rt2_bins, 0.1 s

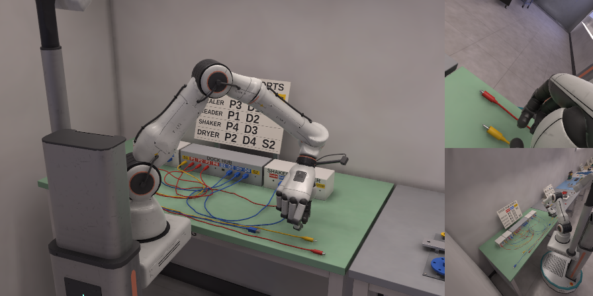R 314 -435 45, 0 1 -100, -99 10 0, 8, tips 24 46 155, 25 88 157, 9 62 105, -14 57 94, -30 56 84. Base. Camera -1066 -736 831, 87 36 -35, 38 -92 -1

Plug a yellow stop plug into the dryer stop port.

0 127 127 127 127 128 126 240 128 128 128 128 128 128 128 128 128 128 128 128 128 128 128 128 128 128
